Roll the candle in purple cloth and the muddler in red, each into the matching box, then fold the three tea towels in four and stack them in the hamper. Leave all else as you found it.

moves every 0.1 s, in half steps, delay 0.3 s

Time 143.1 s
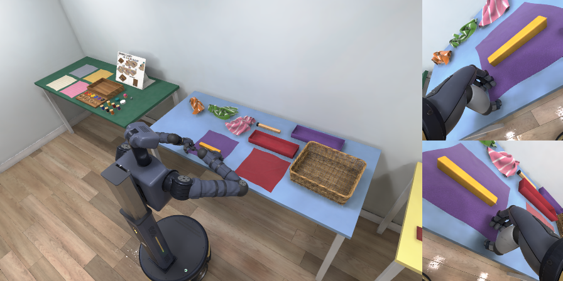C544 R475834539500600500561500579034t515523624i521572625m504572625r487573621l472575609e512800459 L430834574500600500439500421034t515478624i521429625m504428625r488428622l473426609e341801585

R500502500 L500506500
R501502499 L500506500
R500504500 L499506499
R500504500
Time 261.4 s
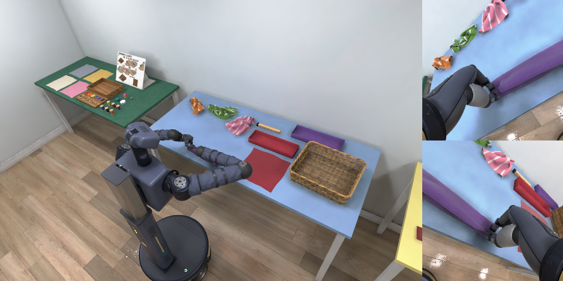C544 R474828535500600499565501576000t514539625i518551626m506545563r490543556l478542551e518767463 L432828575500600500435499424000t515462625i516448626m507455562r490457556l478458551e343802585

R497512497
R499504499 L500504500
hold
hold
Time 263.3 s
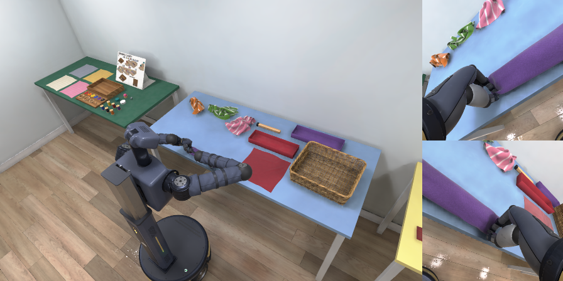C544 R471833532500600500565500576000t514539625i518551626m506545563r490543556l478542551e517771463 L429833572500600500435500424000t515462625i516448626m507455562r490457556l478458551e340805583

Rt500490500i498512500m500500505 Li498486500
Ri499505500m500499504 Li499491499r500500504l501501503
Rt500499500m500500502l500500501 Lt500501500i499494499
Rm500500501 Li499496500
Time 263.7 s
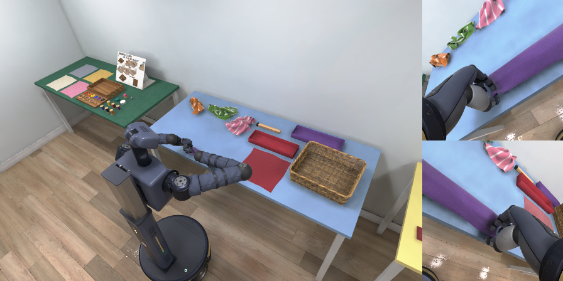C544 R471833532500600500565500576008t515530624i515563625m506544571r490540564l479539557e517771463 L429834572500600500435500424008t515470624i516437625m507457573r490460563l478460558e340805583

hold
Li500500501
Li500501501
Li500502500
Li500503500
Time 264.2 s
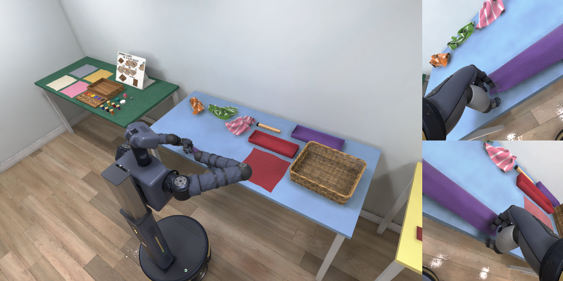C544 R471833532500600500565500576012t515528624i515566625m506544574r490540566l479539559e517771463 L429834572500600500435500424014t515472624i515430625m507457574r490460566l479461559e340805583

R499492496 L496490496499500501500i500503500
R497480489497500503500 L490478493496500504500i500503500
R497472489496500504500 L489470495496500504500
R498468493496500504500 L489466497496502504500
R501466499497500503500e501474496 L490466502496502504500e500476511
R503464503497502503500 L490466507497504503500
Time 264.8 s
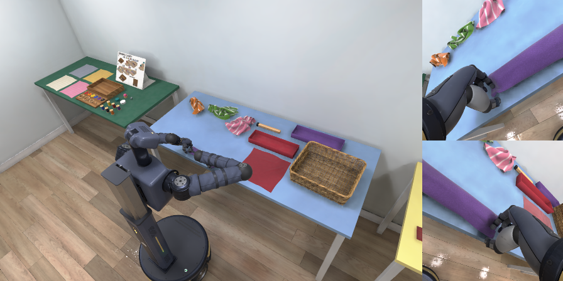C544 R471831531499600499565501576012t515528624i515566625m506544574r490540566l479539559e518770463 L428831571499600499435498424012t515472624i515433625m507457574r490460566l479461559e340804584

R503466506497502503500 L490468507497504503500
R504470510497502503500 L492468509497504503500
R504480507 L496478507
R500492503
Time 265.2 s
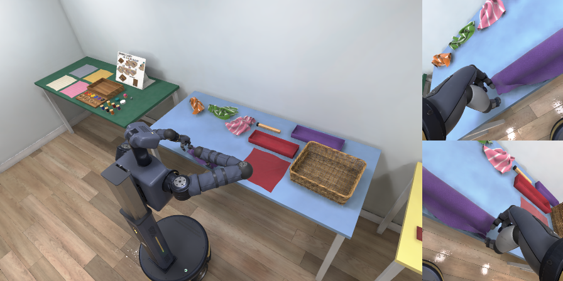C544 R471824531497600497566505575012t515528624i515566625m506544574r490540566l479539559e518765461 L426824571496600496434495425012t515472624i515434625m507457574r490460566l479461559e340800586

R500498500
hold
hold
Rt500497501i500504501m500500502r500500501
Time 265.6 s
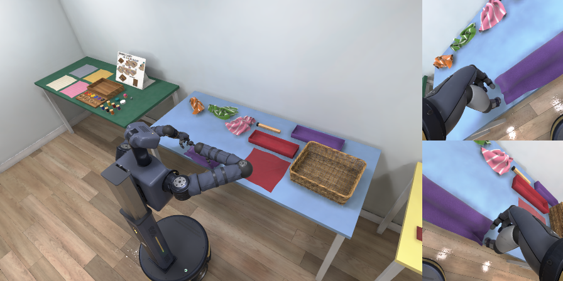C544 R471820532495600495566507575012t515528624i515566625m506544574r490540566l479539559e518763462 L425820573495600495432493427012t515472624i515434625m507457574r490460566l479461559e340797587

Rt500487502i500515502m499502517r500499509l501499504
Rt500473502i502525502m498521540r498507535l501499521 L499500499
Rt500467499i504530499m496544546r496537553l498518543
Rt500473497i503522497m498553531r496565542l493554541
Ri504514497m500541510r496557518l491562520
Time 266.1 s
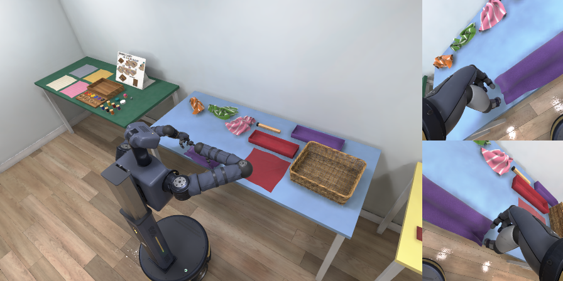C544 R471820532495600496566506575019t515524625i515572626m506543580r490539568l479538560e518763461 L425820573495600495432493427012t515472624i515434625m507457574r490460566l479461559e340797587

Rm501522500r502526501l495541500
Rm501510499r502510498l500516495
Rt500504501i501499500m500499499r502501499l501498501
R492498511t500514502i500490501m500489500r500492499l501494503 L493496507499502499500
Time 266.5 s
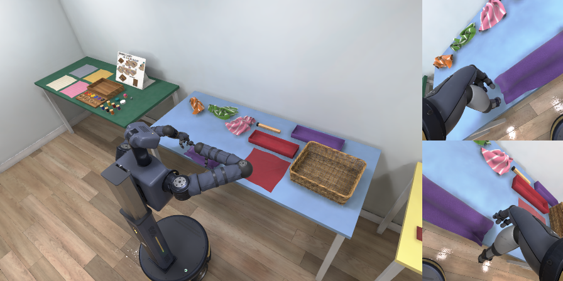C544 R471820532495600496566506575095t515490624i519601625m503597626r486597623l473585609e518763461 L424820572495600495432493427012t515472624i515434625m507457574r490460566l479461559e340797587

R482496530t500516501i500489500m500488500r500488500l500492504 L482492519499506499500
R474494544t500512500i500492499m500488500r500488500l500490503 L472486529500510500500
R468494550500500497500t500510499i500492499m500488500r500488500l500496501 L467482535500512500500
R466496553501500496500t500506500i500497500m500497500r500494500l500498500e472488567 L464478537500512500500
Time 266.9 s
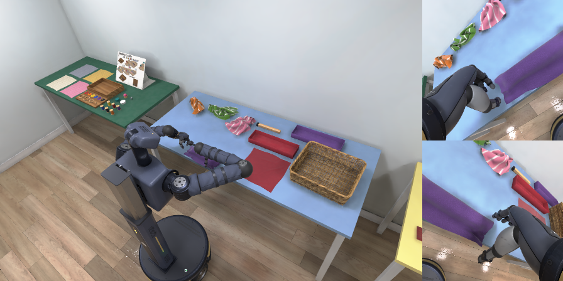C544 R471820533495600496566506575092t515493624i521599626m504601625r488601622l472596607e517763463 L424819573495600495432493427012t515472624i515434625m507457574r490460566l479461559e339797587

R466498553t500502500m500499500r500499500l500499500 L463474542500514500500
R467498552503500497500t500504500i500498500m500499500r500498500l500498500 L463470545499514499500e443470490
R468498550t501519498i500490500m500493499r500498500l500498500 L464470546499514499500e445466488
R473506543504500499500t500501500i500496500m500496500 L468472544500514500500
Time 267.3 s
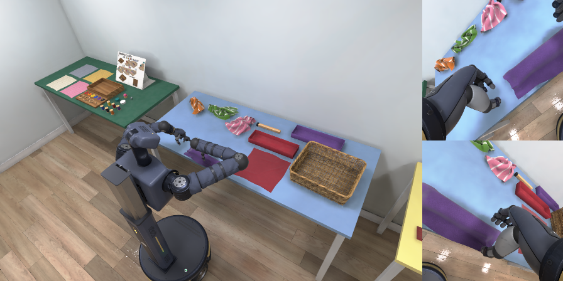C544 R465819543497600496566505575064t515509624i521588625m504587625r488586621l472588609e513762476 L417816580495600495426493433012t515472624i515434625m507457574r490460566l479461559e328793586

R477514539504500499500i501499500 L471472544500512500500
R484518531504500499500 L477472539500510500500
R485518524503500497500 L479476533500508500500
R490514513503500497500 L488484521500506500500
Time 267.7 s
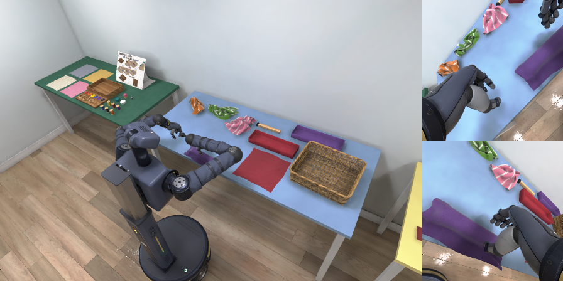C544 R458819554498600497566503575048t515520624i520582625m504583625r488584621l472586609e507762487 L410810590494600496419493441012t515472624i515434625m507457574r490460566l479461559e317787584

R497506506 L495492509
hold
hold
hold
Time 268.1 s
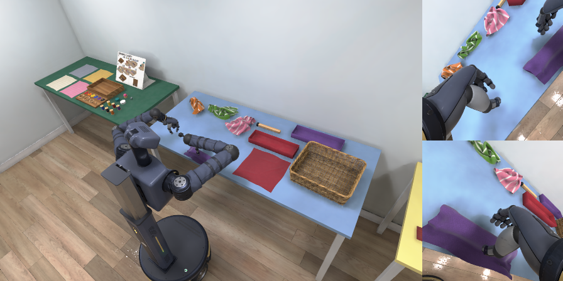C544 R455823559500600499566500575058t515511624i521584625m504583625r488584622l472586609e503764493 L405805597494600496416493446012t515472624i515434625m507457574r490460566l479461559e313784583

hold
R500508500
R500516500
R499522499
R499526499
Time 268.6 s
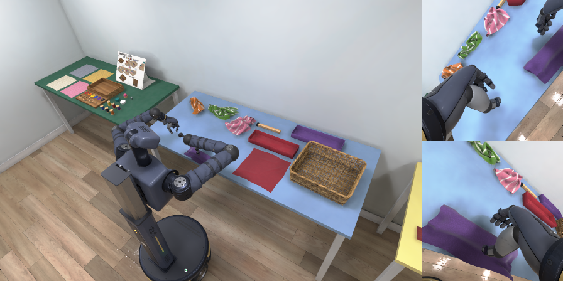C544 R455823560500600500566500575058t515511624i521584625m504583625r488584622l472586609e503764493 L405805597494600496416493446012t515472624i515434625m507457574r490460566l479461559e313784583

R499528499
R500526500
R501524499
R500518500
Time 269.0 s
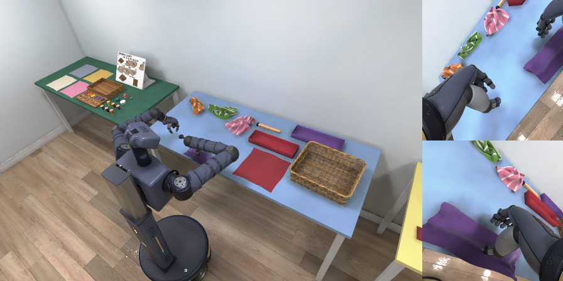C544 R455827559500600500566500575058t515511624i521584625m504583625r488584622l472586609e503767493 L405805597494600496416493446012t515472624i515434625m507457574r490460566l479461559e313784583

R500510500
hold
hold
hold
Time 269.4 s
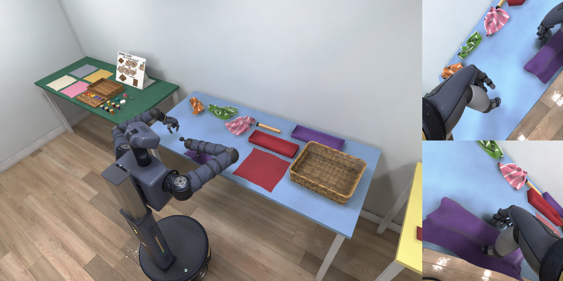C544 R455832559500600500566500575058t515511624i521584625m504583625r488584622l472586609e503770493 L405805597494600496416493446012t515472624i515434625m507457574r490460566l479461559e313784583

Rt500505500i500495500m500495500r500495500l500494500
hold
Rt500505500i500495500m500495500r500495500l500494500
Rt500504500i500495500m500495500r500495500l500494500
Rt500504500i500495500m500495500r500495500l500494500
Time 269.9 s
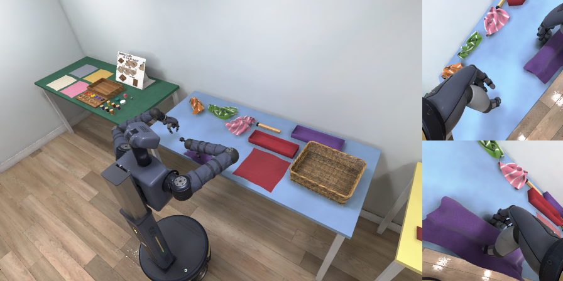C544 R455833559500600500566500575053t515513624i521581625m504581625r488582622l472582609e503771493 L405805597494600496416493446012t515472624i515434625m507457574r490460566l479461559e313784583

Rt500504500i500495500m500495500r500495500l500494500
Rt500504500i500495500m500495500r500495500l500495500
Rt500504500i500495500m500495500r500495500l500495500
Rt500504500i500495500m500495500r500495500l500495500
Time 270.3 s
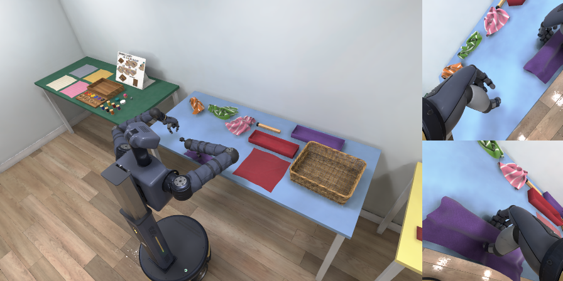C544 R455833559500600500566500575042t515518624i521575625m504574625r488575622l472575609e503771493 L405805597494600496416493446012t515472624i515434625m507457574r490460566l479461559e313784583

Rt500504500i500495500m500495500r500495500l500495500
Rt500505500i500495500m500495500r500495500l500495500
Rt500505500i500495500m500495500r500495500l500495500
Rt500506500i500494500m500494500r500495500l501495500
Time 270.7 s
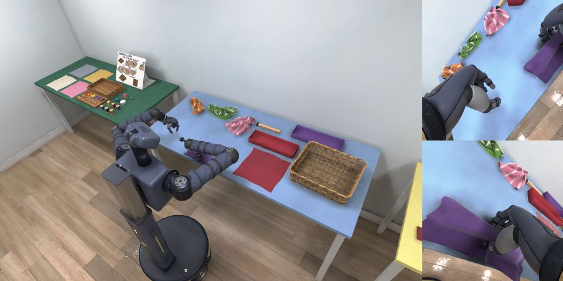C544 R455833559500600500566500575031t515522624i521568625m504568625r488569622l472568609e503771493 L405805597494600496416493446012t515472624i515434625m507457574r490460566l479461559e313784583

Rt500502499i500493499m500494499r500495500l501495500
Rt500503499i500492499m500493499r500494500l500495500
Ri499492499m500493499r500494500l500495500
Ri499493499m500493499r500494499l500495500
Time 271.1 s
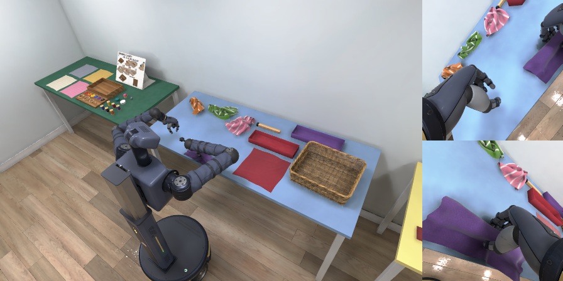C544 R455832559500600500566500575029t515521625i522565626m504565626r488564622l472562609e503770493 L405805597494600496416493446012t515472624i515434625m507457574r490460566l479461559e313784583

Rt500506499i500498499m500493499r500493499l501494500
Rm500493499r500493499l500494500
Rt499507499i500497499m500497499
Rt499512499i499495499m500497498l501500500
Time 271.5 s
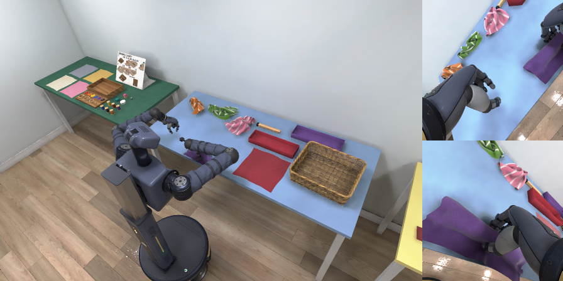C544 R455832559500600500566500575029t516516625i521561626m504560626r487558622l472556609e503770493 L405805597494600496416493446012t515472624i515434625m507457574r490460566l479461559e313784583

Rt499517497i499493498m501496497
Rt499519497i500492498
Ri500491498
Rm500495498
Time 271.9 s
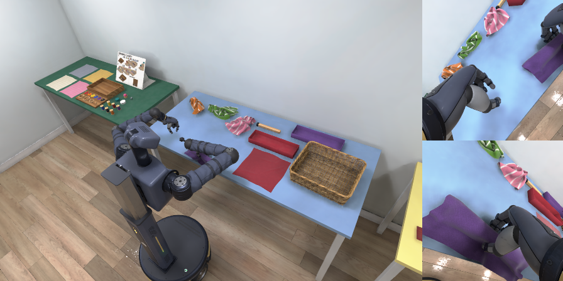C544 R455833559500600500566500575029t517516625i521560626m503558626r487555622l472553610e503770493 L405805597494600496416493446012t515472624i515434625m507457574r490460566l479461559e313784583

hold
Rt499519497
Rr501496498
hold
hold
hold
Rr501497499
Rl500499500
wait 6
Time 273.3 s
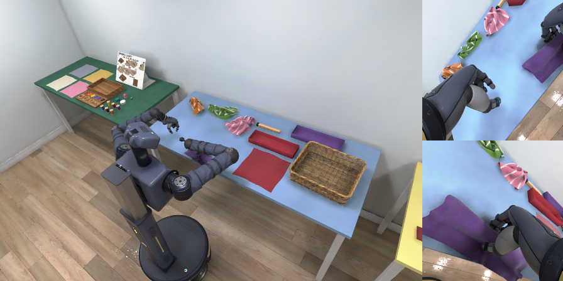C544 R455832559500600500566500575028t517516625i521560627m504558626r488556623l473553610e503770493 L405805597494600496416493446012t515472624i515434625m507457574r490460566l479461559e313784583

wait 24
R501488501 L500498500500498500500
R504474501e503480497 L500494500500496500500e501500501
R504462501501498501500m500494498e506472494 L500490500500494500500e503496503
R506456500i499490497 L499486499500492500500
R507452498 L500486497501490499500
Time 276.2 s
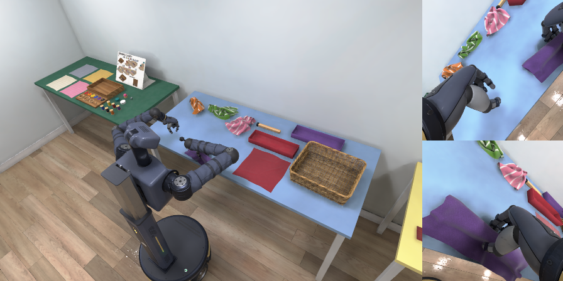C544 R455831560500600500566500575028t517516625i521561627m504558626r488556623l473553610e503770493 L405804597494600496416493446012t515472624i515434625m507457574r490460566l479461559e313784583

R508452497500498500500 L501486499501490499500
R513452496t499520497 L500484500501490499500
R515452493500498500500 L499484501503490500500
R518450490 L500482500503490500500
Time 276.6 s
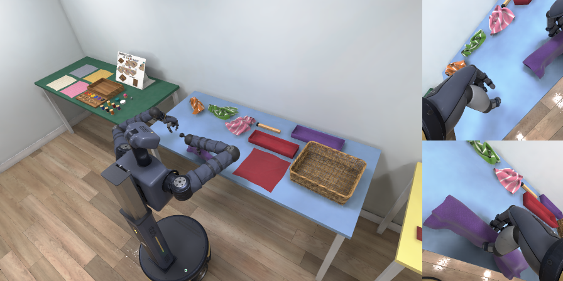C544 R457822559499600500566500575028t517516625i521561627m503558626r488556623l473553610e504765491 L405802597495600496420493440012t515472624i515434625m507457574r490460566l479461559e314783584

R522450488500498500500i500489497l500499499e515470473 L503482500501490499500
R527450487500496500500m501493498e518472467 L503482500501490499500
R531450485e519476463 L501482501501490499500
R534454482l500499500e518476461 L501482501501490499500
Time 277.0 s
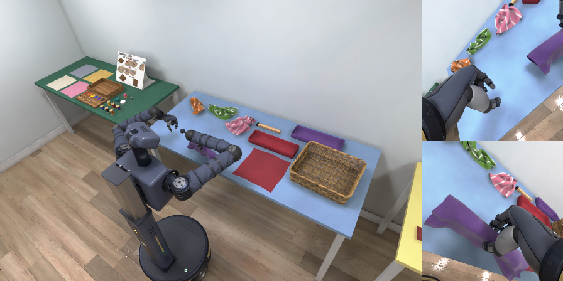C544 R460811558499600500565500576028t517517625i521561627m503558626r488556623l473553610e506760487 L405798597496600497425495435012t515472624i515434625m507457574r490460566l479461559e315782585

R536456479500498500500t499521496i499489496 L503482503501490499500
R541456478l500498500 L503482503503490497500
R542460477499498499500 L504482501503490497500
R541464475 L503482500501490499500
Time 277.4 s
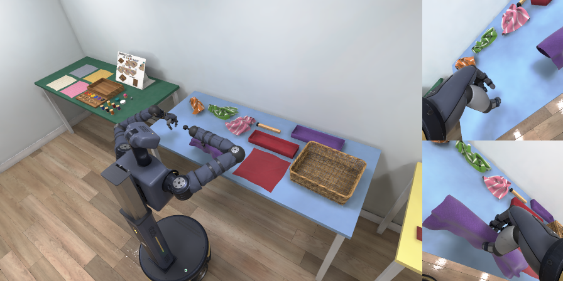C544 R467801554499600500563500578028t517516625i521560627m504558627r488556623l472552609e510754480 L406794598497600497430496429012t515472624i515434625m507457574r490460566l479461559e317781586

R541468475500498500500 L503484503501492499500
R541470478 L503486503503492500500
R538474478500498500500 L504486501503492500500
R535478478 L503488503501494499500
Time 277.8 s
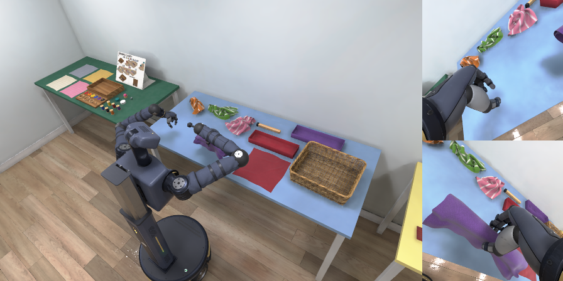C544 R476793549500600500562500579028t517516625i521560627m504558627r488555622l472551609e514751470 L407790598499600499435499424012t515472624i515434625m507457574r490460566l479461559e320780587

R529482481501498499500 L501490501500494500500
R515490490 L500494500500496500500
hold
R500500500
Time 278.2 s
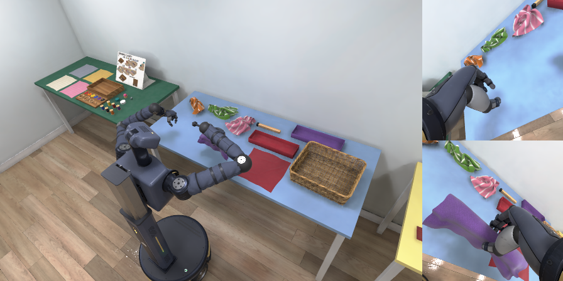C544 R484788544499600500561500579028t517516625i521560627m504558627r488555622l472551609e516751461 L408788599500600500439500421012t515472624i515434625m507457574r490460566l479461559e322779588

hold
L500500500
hold
hold
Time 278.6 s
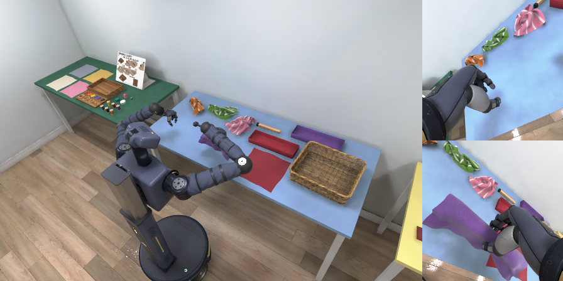C544 R485787544500600501560499580028t517516625i521560627m504558627r488555622l472551609e517751458 L408787599500600500440500420012t515472624i515434625m507457574r490460566l479461559e323779588

hold
hold
R500498500
hold
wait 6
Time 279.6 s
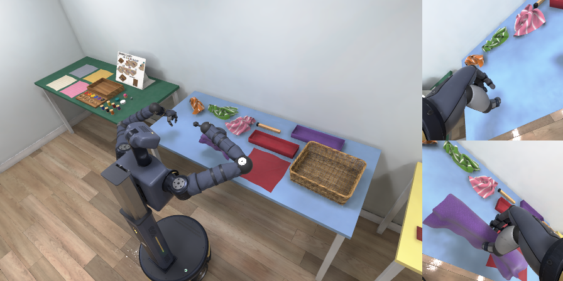C544 R485787544500600501560500580028t517516625i521560627m504558627r488555622l472551609e517751458 L408787599500600500440500420012t515472624i515434625m507457574r490460566l479461559e323779588

hold
hold
hold
hold
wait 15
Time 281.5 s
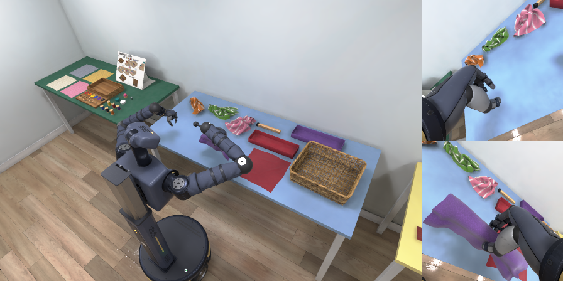C544 R485787544500600501560499580028t517516625i521560627m504558627r488555622l472551609e517751458 L408787599500600500440500420012t515472624i515434625m507457574r490460566l479461559e323779588

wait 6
B500500497
B500500488
B500500476
R503500497 B500500464
L503500497 B500500454
L503500497 B500500445
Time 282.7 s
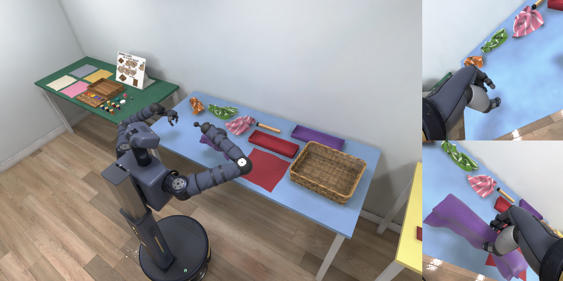C544 R487787542500600500562500578028t517516625i521560627m504558627r488555622l472551609e517751456 L410787598500600500438500421012t515472624i515434625m507457574r490460566l479461559e324779589

R500498497 B500500437
B500500430
L501498499500502500500 B500500425
B500500422
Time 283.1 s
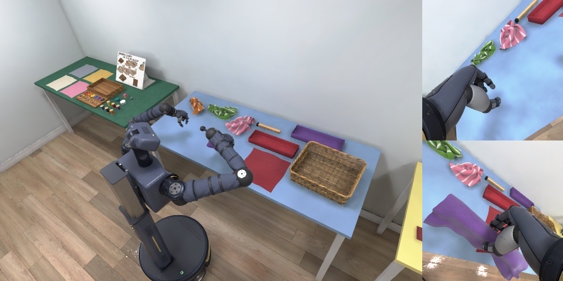C544 R497788525500600500573500569028t517516625i521560627m504558627r488555622l472551609e515751439 L430788593500600500428500431012t515472624i515434625m507457574r490460566l479461559e342779595

B500500421
B500500421
B500500424
B500500428
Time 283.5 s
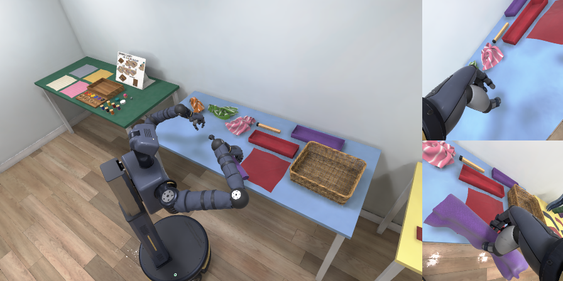C544 R509787498500600501586500550028t517516625i521560627m504558627r488555622l472551609e507751410 L459787578500600500413500450012t515472624i515434625m507457574r490460566l479461559e372779601

B500500433
B500500440
B500500449
L499500501 B500500460
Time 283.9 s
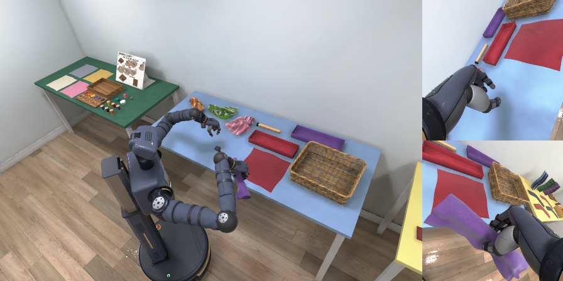C544 R514787468500600501595500530028t517516625i521560627m504558627r488555622l472551609e492751383 L483787558500600500404500470012t515472624i515434625m507457574r490460566l479461559e404779599

B500500471
R500498503 B500500482
L497500503
R499498504 L497500503500498500500 B500500498
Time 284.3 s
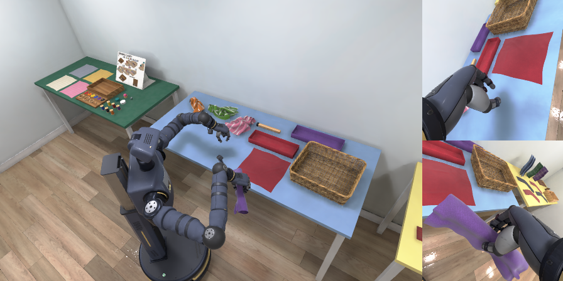C544 R513787450500600501599499516028t517516625i521560627m504558627r488555622l472551609e478751367 L495787543500600500401500484012t515472624i515434625m507457574r490460566l479461559e425779594

hold
B500500498
R501500499 L500500500 B500500496
B500500495
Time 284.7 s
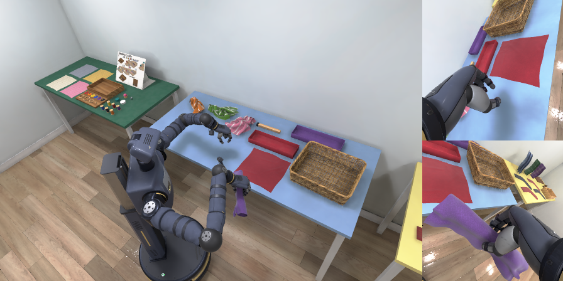C544 R513787447500600500599500514028t517516625i521561627m504558627r488555622l472551609e475751364 L497787541500600500401500486012t515472624i515434625m507457574r490460566l479461559e429779593

B500500494
B500500493
B500500492
R499498499 B500500491
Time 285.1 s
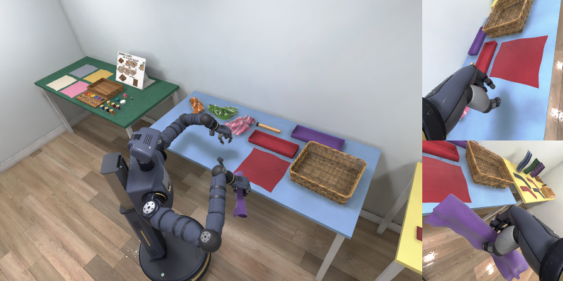C544 R513787446500600500599499513028t517516625i521560627m504558627r488555622l472551609e474751363 L498787539500600500401500487012t515472624i515434625m507457574r490460566l479461559e430779593

B500500490
B500500490
B500500489
B500500488
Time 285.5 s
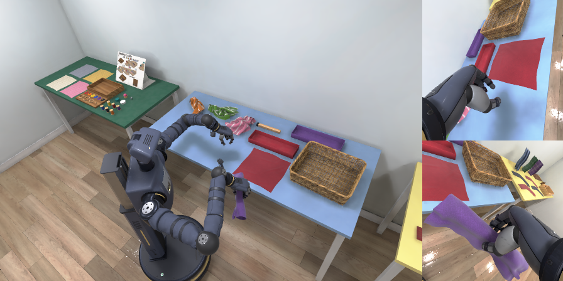C544 R512787442500600500599500510028t517516625i521560627m504558627r488555622l472551609e472751361 L500787537500600500401500489012t515472624i515434625m507457574r490460566l479461559e433779591

B500500487
B500500486
B500500485
B500500485
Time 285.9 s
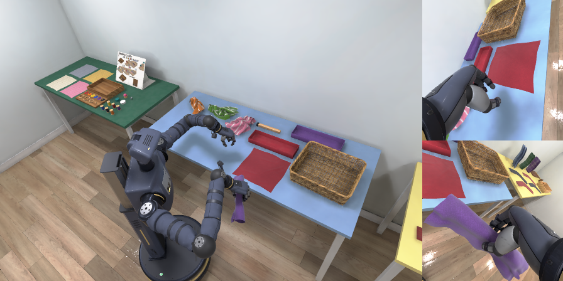C544 R511787438500600500600500507028t517516625i521561627m504558627r488555622l472551609e468751358 L502787533500600500400500493012t515472624i515434625m507457574r490460566l479461559e437779590

B500500485
B500500484
B500500483
B500500483
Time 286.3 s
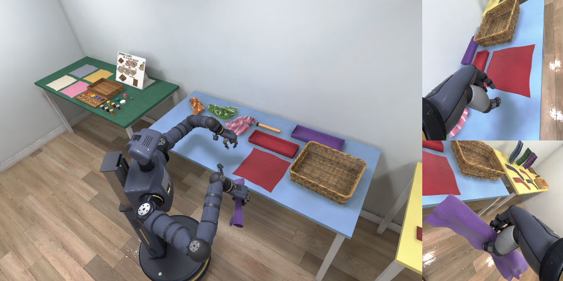C544 R510787432501600500600499502028t517516625i521561627m504558627r488555622l472551609e464751354 L505787527500600500400500497012t515472624i515434625m507457574r490460566l479461559e443779587

B500500483
B500500482
B500500482
B500500482
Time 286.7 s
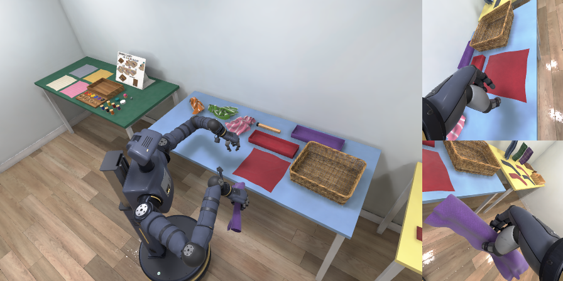C544 R509787426501600500600499497028t517516625i521560627m504558627r488555622l472551609e458751351 L508787521500600500400500502012t515472624i515434625m507457574r490460566l479461559e449779584

B500500482
B500500482
B500500482
B500500482
